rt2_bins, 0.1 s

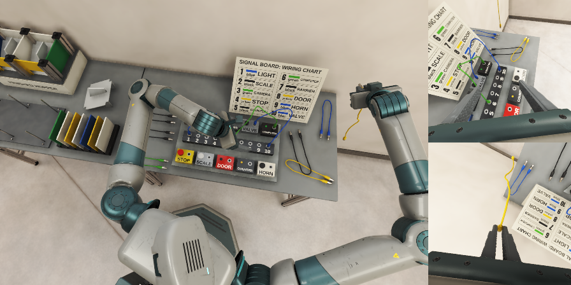R 840 -281 408, 71 9 -70, -46 81 -36, 12. L 519 22 259, 40 -41 -82, -72 -69 0, 100. Base. Camera 150 -53 1157, 30 17 -94, 49 -87 0

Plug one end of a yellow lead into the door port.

0 127 130 141 124 128 137 254 127 118 128 128 128 128 57 128 128 128
